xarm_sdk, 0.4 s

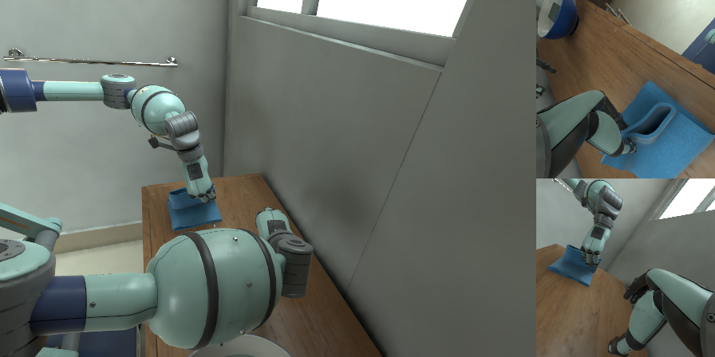R 668 -237 107, 12 41 -90, 23 87 43, 70, tips 15 4 124, 21 89 125, 4 89 125, -12 90 122. L 583 15 66, 31 44 -84, 0 89 46, 1, tips 16 -32 126, 20 -47 125, 5 -48 126, -13 -47 122. Camera 473 -627 548, 37 76 -53, 92 -37 11
right.set_servo_cartesian([668.3, -237.4, 107.2, 154.8, 0.8, 164.6])
right.set_gripper_position(621)
right.move_thumb(14.8, 4.0, 124.5)
right.move_index(20.7, 89.0, 125.5)
right.move_middle(3.8, 89.2, 125.3)
right.move_ring(-12.5, 89.8, 121.7)
left.set_servo_cartesian([582.8, 14.7, 65.5, 151.3, 16.1, 171.4])
left.set_gripper_position(9)
left.move_thumb(15.5, -31.7, 126.1)
left.move_index(20.1, -47.4, 124.6)
left.move_middle(4.5, -48.1, 126.1)
left.move_ring(-12.9, -47.2, 121.5)

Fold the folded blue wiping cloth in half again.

right.set_servo_cartesian([668.2, -237.1, 107.4, 154.8, 0.8, 164.6])
right.set_gripper_position(626)
right.move_thumb(14.6, 4.1, 124.5)
right.move_index(20.7, 89.2, 125.5)
right.move_middle(3.8, 89.4, 125.3)
right.move_ring(-12.4, 89.5, 121.6)
left.set_servo_cartesian([582.6, 3.9, 51.7, 143.6, 14.9, 169.4])
left.set_gripper_position(0)
left.move_thumb(16.3, -53.6, 119.6)
left.move_index(19.6, -38.4, 121.4)
left.move_middle(4.8, -42.4, 123.3)
left.move_ring(-12.9, -47.1, 121.5)
